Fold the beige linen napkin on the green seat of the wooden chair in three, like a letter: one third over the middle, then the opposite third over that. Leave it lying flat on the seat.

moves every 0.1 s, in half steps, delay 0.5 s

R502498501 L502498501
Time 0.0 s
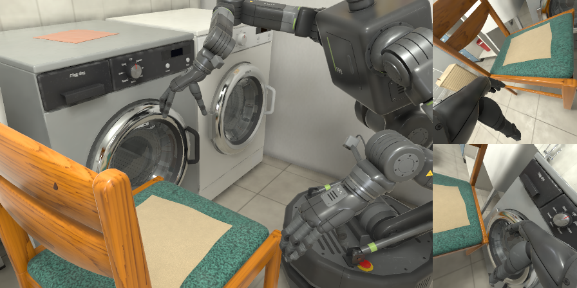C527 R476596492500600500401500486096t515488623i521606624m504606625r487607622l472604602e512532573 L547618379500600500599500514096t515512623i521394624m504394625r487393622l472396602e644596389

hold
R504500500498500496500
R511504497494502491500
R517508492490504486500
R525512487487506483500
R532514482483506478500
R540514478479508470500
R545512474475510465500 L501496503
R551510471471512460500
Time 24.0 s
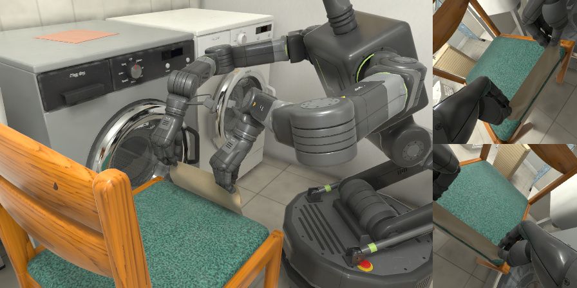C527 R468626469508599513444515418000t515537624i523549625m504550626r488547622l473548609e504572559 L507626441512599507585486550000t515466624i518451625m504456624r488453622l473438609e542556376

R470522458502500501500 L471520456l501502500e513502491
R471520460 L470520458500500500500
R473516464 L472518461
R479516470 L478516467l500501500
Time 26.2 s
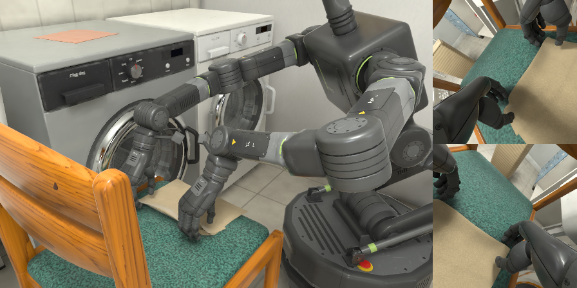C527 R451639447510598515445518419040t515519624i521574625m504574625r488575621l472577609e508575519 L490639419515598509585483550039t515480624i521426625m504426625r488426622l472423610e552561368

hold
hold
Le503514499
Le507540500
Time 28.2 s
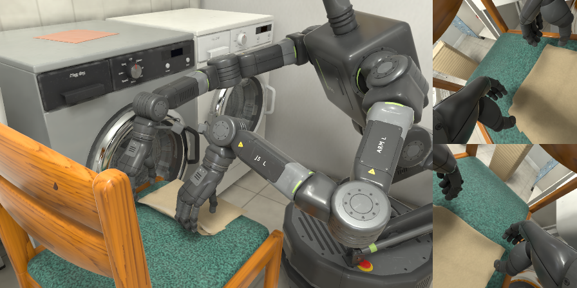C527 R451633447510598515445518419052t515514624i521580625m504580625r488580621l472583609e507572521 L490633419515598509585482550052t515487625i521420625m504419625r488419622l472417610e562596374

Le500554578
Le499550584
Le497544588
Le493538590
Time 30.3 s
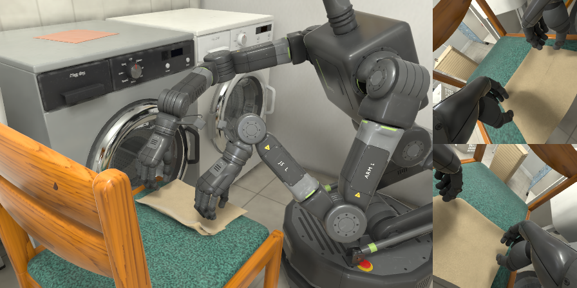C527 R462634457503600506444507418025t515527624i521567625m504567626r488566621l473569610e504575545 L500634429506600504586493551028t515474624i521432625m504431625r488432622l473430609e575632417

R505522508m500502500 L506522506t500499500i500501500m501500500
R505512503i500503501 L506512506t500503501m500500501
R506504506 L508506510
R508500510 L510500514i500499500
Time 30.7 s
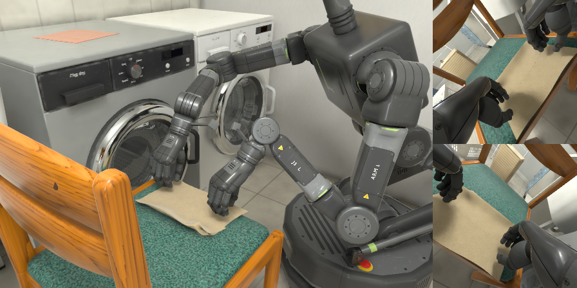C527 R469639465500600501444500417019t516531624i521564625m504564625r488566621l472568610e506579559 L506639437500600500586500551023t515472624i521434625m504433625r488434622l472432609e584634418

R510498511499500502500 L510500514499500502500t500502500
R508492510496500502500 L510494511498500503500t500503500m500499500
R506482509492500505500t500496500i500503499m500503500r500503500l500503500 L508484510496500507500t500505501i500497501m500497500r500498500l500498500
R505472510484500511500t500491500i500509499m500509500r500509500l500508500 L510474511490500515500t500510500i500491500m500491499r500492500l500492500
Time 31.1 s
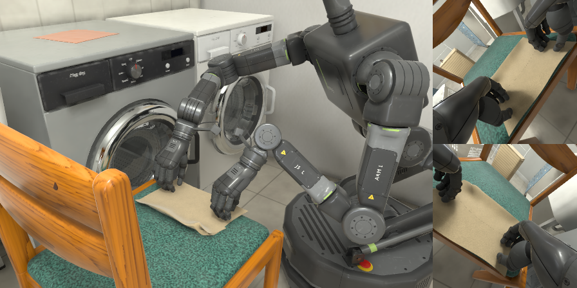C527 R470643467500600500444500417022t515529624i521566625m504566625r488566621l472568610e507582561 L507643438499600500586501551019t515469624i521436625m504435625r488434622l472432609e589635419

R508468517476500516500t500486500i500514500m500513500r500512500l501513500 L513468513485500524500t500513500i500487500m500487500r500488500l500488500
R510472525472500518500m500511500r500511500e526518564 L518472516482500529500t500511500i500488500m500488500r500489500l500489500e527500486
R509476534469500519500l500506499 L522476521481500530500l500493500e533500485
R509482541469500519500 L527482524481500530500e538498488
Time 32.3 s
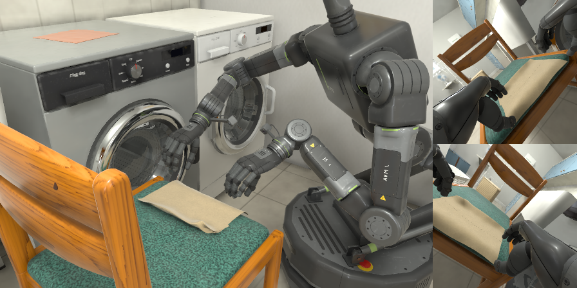C527 R474634480475590464449456426052t515514624i521580625m504581625r488580621l473583609e522592588 L516635448461589477577545546052t515486625i521420626m504419625r488420622l472417610e602635417

hold
hold
R501500498
hold
hold
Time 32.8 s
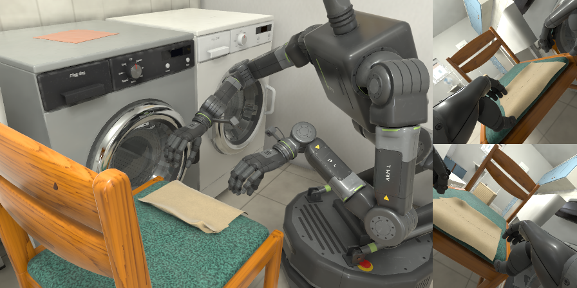C527 R474634483472587459451450428052t515514624i521580625m504581625r488580621l473583609e528595592 L517635449457587474574550544052t515486625i521420626m504419625r488420622l472417610e605635417

hold
R505508489487498509500 L501510498493500512500
R509522482477498514500 L500524496486500522500
R511538483477500514500 L499536494486500522500
R507540485484502511500 L496538495489500517500e508492476
R505540489 L496540495e502494482
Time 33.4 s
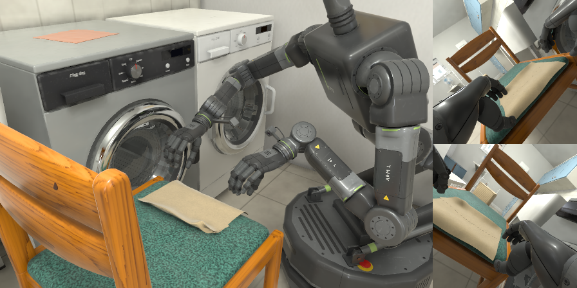C527 R474635483472587459451450428052t515514624i521580625m504581625r488580621l473583609e528595592 L517635449457587475574550544052t515486625i521420626m504419625r488420622l472417610e605635417

R500536493 L497536493
R494526491 L495526490
R491516487 L492516486
R489506484 L488506481
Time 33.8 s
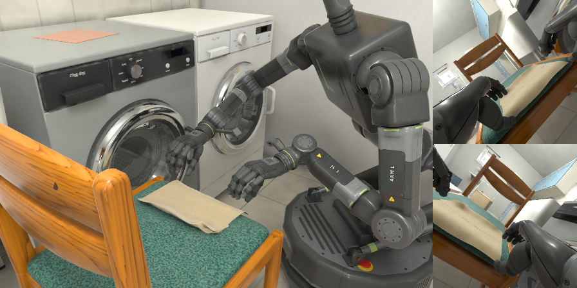C527 R475639479465579449456438435052t515514624i521580625m504581625r488580621l473583609e535605590 L517640448447579468567562540052t515486625i521420626m504419625r488420622l472417610e608634413

R488500481 L487500480
R488500481 L486498482
R489496484t500503500i500497500m500497500r500497500l500498500 L489498484t500495500i500503500m500503500r500503500l500502500
R494490491t500505500i500495500m500495500r500495500l500496500 L495490490t500493500i500505500m500505500r500505500l500504500
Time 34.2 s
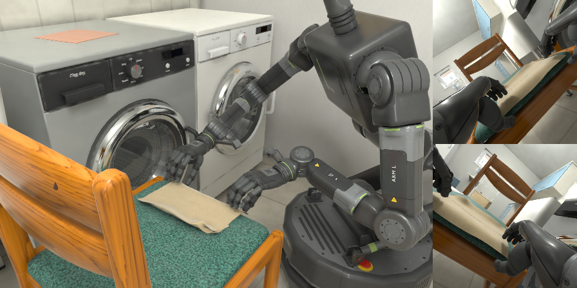C527 R474646477464577447457436436052t515514624i521580625m504581625r488580621l473583609e540613586 L515646447445577467566564539052t515486625i521420626m504419625r488420622l472417610e608633411

R498482499i500495500m500495500r500495500l500496500 L500484496t500493500i500505500m500505500r500505500
R503480502t500504500i500495500m500495500r500495500l500496500 L504480500t500499500i500505500m500505500r500505500l500504500
R504480505t500503500i500495500m500495500r500495500l500496500 L505482503i500506500m500505500r500505500l500504500
R504482505t500503500i500495500m500495500r500495500l500496500 L505482503i500506500m500505500r500505500l500504500
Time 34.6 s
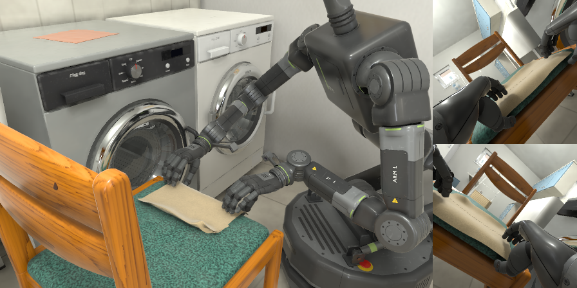C527 R471647474464577448457436436052t515514624i521580625m504580625r488580621l473583609e537613582 L512647443445577467566564539052t515486625i521420626m504419625r488420622l472417610e607632408

R504480505t500503500i500495500m500495500r500495500l500496500 L505480503i500506500m500505500r500505500l500504500
R502480501t500503500i500495500m500495500r500495500l500496500 L504482500i500506500m500505500r500505500l500504500e493500496
R501482498t499503500i500495500m500495500r500495500l500495500 L503482499i500506500m500505500r500505500l500504500
R499484497t499503500i500495500m500495500r500495500l500495500 L501484498i500506500m500505500r500505500l501505500
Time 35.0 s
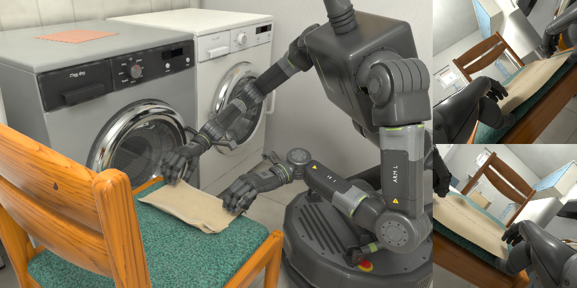C527 R471644473464577448457436436040t515519624i521573625m504574625r488574622l473577609e536612582 L512644442445577467566564539041t515482625i521426626m504426625r488426622l472422610e607632408

R499486497t500503500i500495500m500495500r500495500l500495500 L501486498i500506500m500505500r500505500l501505500
R498492499t500504500i500495500m500495500r500495500l500495500 L503492499i500506500m500505500r500505500l500505500
R500498500t500504500i500495500m500495500r500495500l500495500 L504498500i500506500m500505500r500505500l500505500
R503502502t500504500i500495500m500495500r500495500l500494500 L506502501i500506500m500505500r500505500l500506500
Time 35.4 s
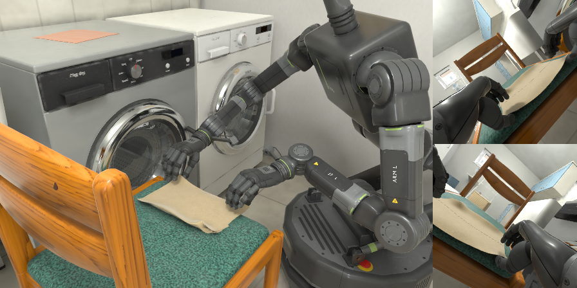C527 R471641474464577448457436436030t516522624i521567625m504567625r488567622l472572609e535611583 L513641443445577467566564539034t515483625i521434626m504433625r488433622l472428610e607632408

R505502503t500504500i500495500m500495500r500495500l500494500 L506502501i500507500m500505500r500505500l500506500
R504502505t500504500i500494500m500495500r500495500l500494500 L505502503i500507499m500505500r500505500l500506500
R504502505t500504500i500494500m500495500r500495500l500494500 L505504503i500507498m500505500r500505500l500506500
R504502505t500504500i500494499m500495500r500495500l500494500 L505504503m500505500r500506500l500506500
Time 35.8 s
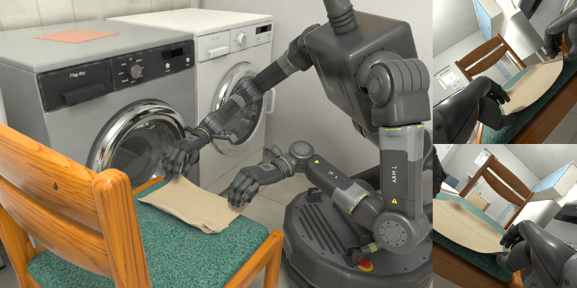C527 R471639474464577448457436436020t515526624i521560625m504561625r488561622l472565609e534610583 L513639442445577467566564539027t515483625i521442626m504439625r488439622l472434610e606632408

R504502505t500505500i500494498m500495500r500495500l501494500 L505502503m500505500r500506500l500506500
R502502504t500505500m500495500r500495500l501494500 L505502503m500505500l500506499
R503502502t500505500m500496500 Lt500490499i500499500m500501499r500503499
Rt500506500 L504500500t500483497i500503499m500502498
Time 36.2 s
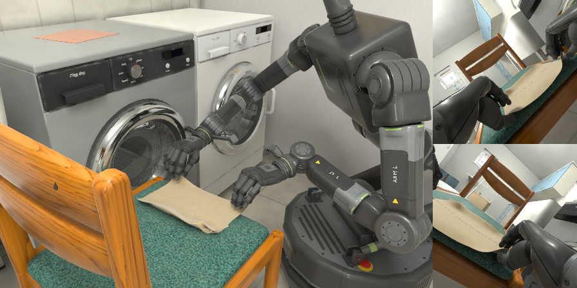C527 R471640474464577448457436436008t515531624i521554626m504554625r488554622l472558609e535610584 L514640443445577467566564539020t515483625i521450625m504445625r488446622l472442610e607632408

Rt500507500 Lt500490500i501500500m500502500
Rt500507498i499499500m500497498 Lt500493501
Rt501515495i499493498m501494497 Lt500496501i500499500
Rt502522491i499488495m501493496 L500498500t500493500
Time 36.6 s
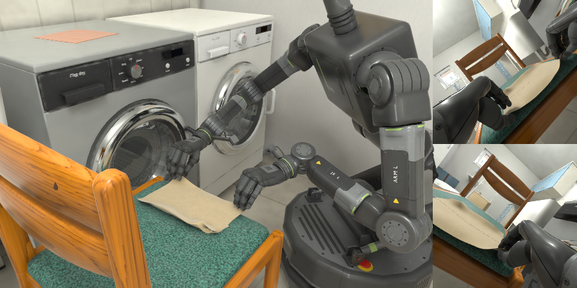C527 R472641475464577448457436436000t515535625i521549625m504549626r487548622l472550610e536610584 L515641443445577467566564539015t515482625i521453624m504452626r488452622l472450609e608632408

R502496501t502523491i499487495 L500496500t500493500
R499486497504500498500m501493496 L498488496502500497500t500493500
R497476493508500495500 L497478493504500493500t500492500
R496472491510500495500t502523491 L495472492508500491500t500491500
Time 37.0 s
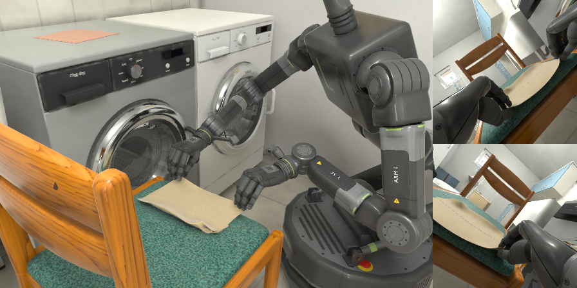C527 R472641475464577448457436436000t515537625i521551626m504548626r487547622l473549610e536610585 L515641443445577467566564539000t515469625i522453624m504453625r488453621l472450609e608632408

R497474493511500493500 L496474495508500491500t500492498i499500500
R498482496 L498482496504500493500t501486495i499505498m501504498
Lt501477492i499512496m501506497
Lt502473490i499514495m501507496
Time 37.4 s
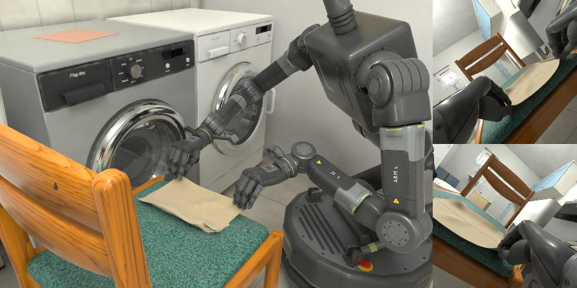C527 R472640475465578449456438435000t515538625i522549625m505548626r487547622l473549610e535610585 L515640443446578468567563540000t515464625i521451625m504453626r488453621l472450609e608632408

Lt502474490
hold
hold
hold
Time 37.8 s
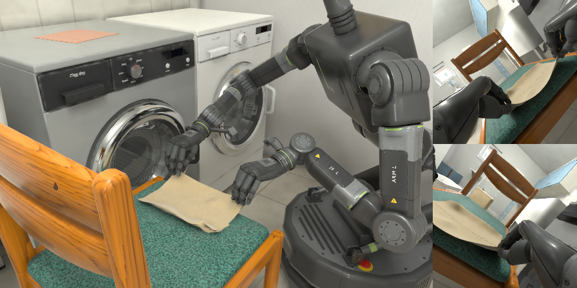C527 R471636474468582453454443432000t516538625i522549625m505548626r487547622l473549610e529603585 L514636442451582471570557542000t515461626i521449626m504452626r488453621l472450609e606633409

R494484491511500493500e459454491 L497486489507500488500
R485472483524500484500e428414476 L493474477515500476500
R477464476531500481500 L489468469519500470500
R477476476533500478500 L489474469520500468500e447502502
R477478473532500480500 L484478469520500468500
R476478471532500480500 L480480468519500470500
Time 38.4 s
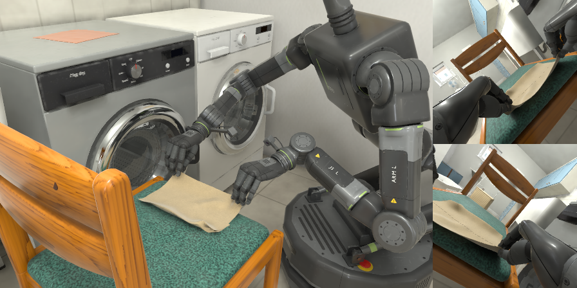C527 R471636474468582453454443432000t516538625i522549625m505548626r487547622l473549610e528603585 L514636442451582471570557542000t515460626i524450626m505452626r488453621l472450609e606633409

R475480468533500481500 L476482466519500470500
R474484467532500482500 L476486466517500468500
R474490467531500481500 L476492466519500467500
R477496469531500481500 L477496469519500470500
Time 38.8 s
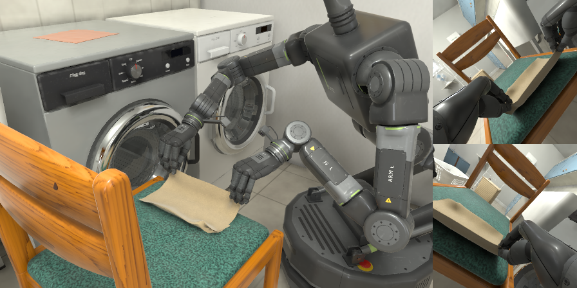C527 R468632470479593469448462424000t516538625i522549625m505549626r487547622l473549610e514586578 L513632438467593481579538548000t515459626i524450626m505451626r488453621l472451609e599633410

R482498477526500485500 L483498475515500476500e453494515
R487498483518500490500 L487498483509500482500e467500534
R489500488514500492500 L482492487507500488500e467512597
R490500489514500492500 L488498485507498488500e465512669
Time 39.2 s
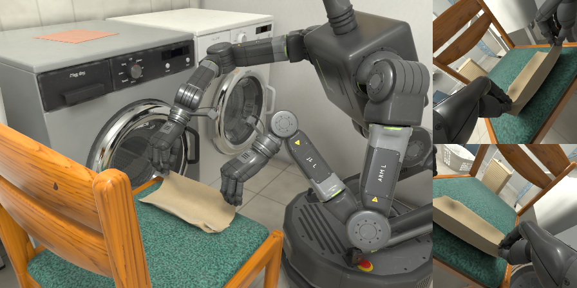C527 R463629465492599489444487418000t515538625i523549625m505549626r487547622l473549610e505571564 L508629432488599493585514551000t515459626i524449626m505451626r488453621l472451609e586633411

R486506484518500490500 L495512482510498480500e456498668
R481510474523500486500 L490522475513500472500e438474629
R478516467520500487500 L484524469510500476500e442470565
R479524470511500493500 L481528469505500484500e471486508
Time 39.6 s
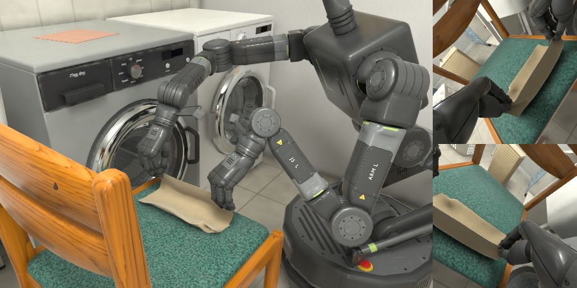C527 R460629460504600506444508418000t515539625i523549625m505549626r487547622l473549610e502566549 L505629428505600504586493551000t515459626i524449626m505451626r488453621l472451609e576632415

R482528477 L486528473e499502471
R486526484 L491526478e510508466
R491518492 L495518485e510506476
hold
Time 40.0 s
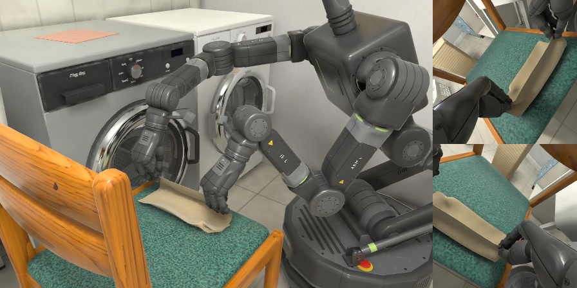C527 R457631457512598518445522419000t515539625i523549625m505550627r487547622l473549610e503566535 L502630424517598512584479550000t515459626i524449626m505451626r488453621l472451609e568631444

R498500503
hold
hold
hold
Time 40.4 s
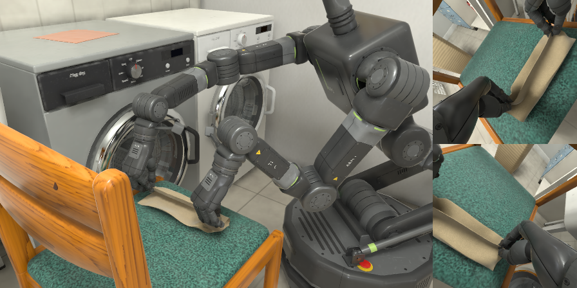C527 R454635452516596523446528421000t515539625i523549625m505550627r487547622l473549610e507569520 L498635419524596515583472549000t515459626i524449626m505451626r488453621l472451609e565630443

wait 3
Rt502521491 Lt502476491
Rt501513495i498496498m499498497r499505501l499505500 Lt501486494i497507497m499501497r499494501l499495501
Rt500498499i499511502m499510499r500511500l498512501 Lt500503498i497493500m499489499r500489501l499488501
Rt500487500i500518500m499517499r499519500l499520500 Lt500516499i498484500m500483499r499480501l500482501
Rt500485500i499520500m500514499r500514500l500517500 L503500499t500518499i498483498m501486499r500484500l501487500
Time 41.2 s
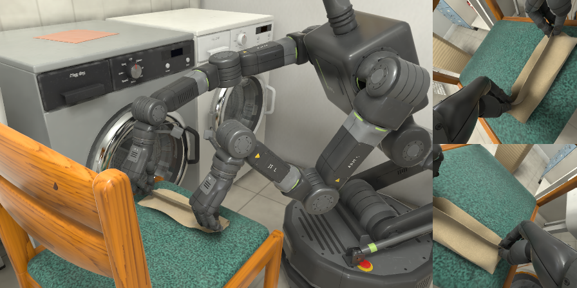C527 R453637451516596523446528421000t515539625i523549625m505550627r487547622l473549610e508570518 L498637419523596515583472549000t516459626i524449626m505451626r488453621l472451609e565630442

R504498500500500500500t500488500i499512498m500511500r501509499l501510499 Li499487499m500489500r500489499l501493499
Rt500496500m500505500r501506500l501504499 Lt500505500i499495500m500495500l501495499
Ri500501500
R502496501r500502500 L500498500i500501500
R495496492496504502500 L494498491l500499500e497500479
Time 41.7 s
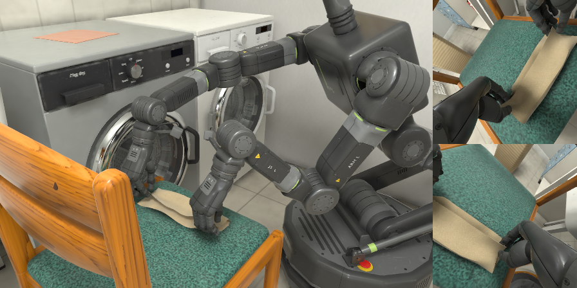C527 R453637451515596523446528421015t515532624i522561627m504563625r487562622l471565610e508570518 L498637418524596515583472549014t516467624i522439626m504438625r487437622l471435610e566630442

R487496483494510506500 L486498482e493500458
R484496476492514509500 L482496477499502502500e494498446
R484496476491514511500 L481496474e495496445
R484494476488516511500 L481494474500504504500e497494444
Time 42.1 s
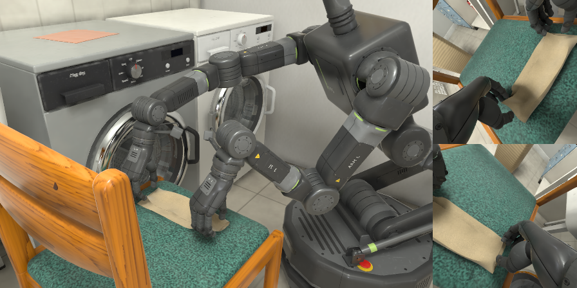C527 R453637451515596524446528421030t515524624i521569626m504570625r488570622l472571609e508570518 L498637418524596514583472549031t515476624i521430626m504431625r487430621l472429609e566630442

R485492479485520512500 L482490472499506506500e502494444
R491476487486520515500 L491474480495512511500e505496447
R500456500486520515500e472486560 L499456487495516516500e509494444
R508438510486520515500e470486571 L506440490493520519500e515492434
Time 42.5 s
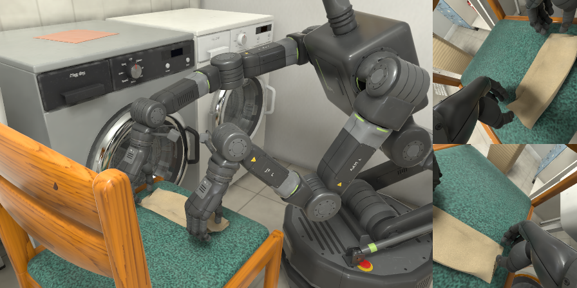C527 R450637447513597519440523424030t515524624i521569626m504570625r488570621l472572609e509570514 L495637415524596514583473549030t515476624i521431625m504431625r487430621l472429609e565630435

R514428516485518512500e475482569 L511432486492522521500e516488437
R522428528489516510500 L517436485492524521500e515492453
R529436540490512508500 L522444483494522520500
R537448549492510505500 L525454483495518516500
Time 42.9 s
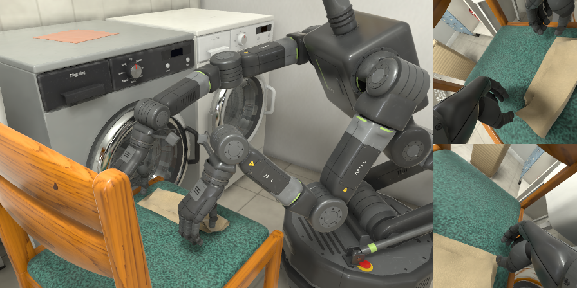C527 R446634443506599509429510431030t515524624i521569626m504570625r488570621l472572609e509569515 L492634410519598511587478544030t516476624i521431625m504431625r487430621l472429609e565629424

R540456556495508504500 L525460483496516514500
R542464557496506502500 L527468484496514510500
R544472558497504501500 L527474484496510510500
R543478560497504501500 L526480485497508508500
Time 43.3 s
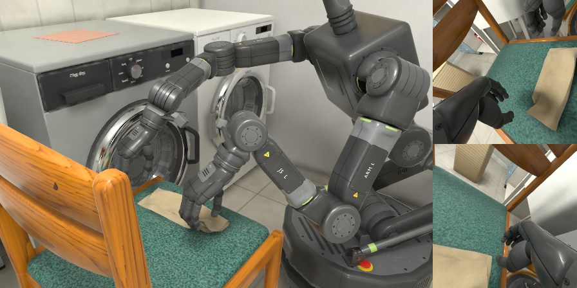C527 R449621446497600501420498439030t515524624i521569626m504570625r488570621l472572609e503564531 L494622407506600504595493531030t516476624i521431625m504431625r487430621l472429609e567627412

R543480560 L526484485499508506500
R543486560500502500500e507488561 L526486485497506505500
R544488558 L526490485498504503500
R544492558 L526492485498504503500e525502487
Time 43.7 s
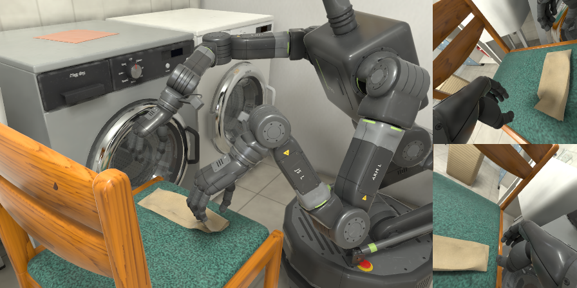C527 R457613457494600497418493444030t515524624i521569626m504570625r488570621l472572609e501560547 L498615403498600501598502520030t516476624i521431625m504431625r487430621l472429609e571627408

R539494555 L525494487e528500482
R524496537500500500500 L517496492499502502500e520498484
R512498515
hold
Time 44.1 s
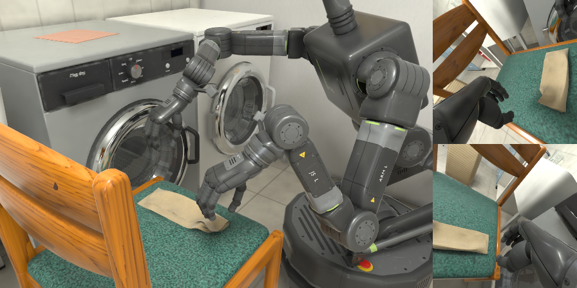C527 R466610468492600496417491446030t515524624i521569626m504570625r488570621l472572609e503558561 L503612399493600499599507516030t516476624i521431625m504431625r487430621l472429609e575628405

hold
hold
hold
hold
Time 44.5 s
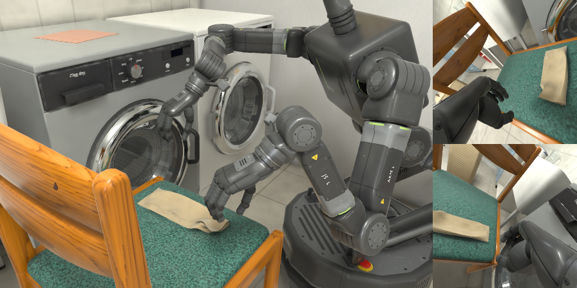C527 R472609477492600496416491446030t515524624i521569626m504570625r488570621l472572609e505557571 L507612397491600499599509514030t516476624i521431625m504431625r487430621l472429609e580628402

hold
hold
hold
hold
